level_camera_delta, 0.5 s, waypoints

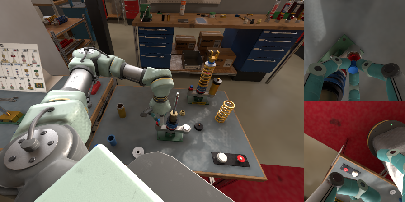R 491 241 -66, 0 100 0, -100 0 4, 71, tips 0 29 103, 44 25 147, -44 26 146. L 34 511 363, 0 100 0, -94 0 34, 12, tips 0 12 146, 13 -8 146, -13 -8 146. Base. Head 38 46. Camera 1370, 0 72 69, 100 0 0

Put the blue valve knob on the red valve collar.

R500500500500500500501t500500500i501501500m500500500 L498501498500500500488t500491496i488507493m514506493 B500500500
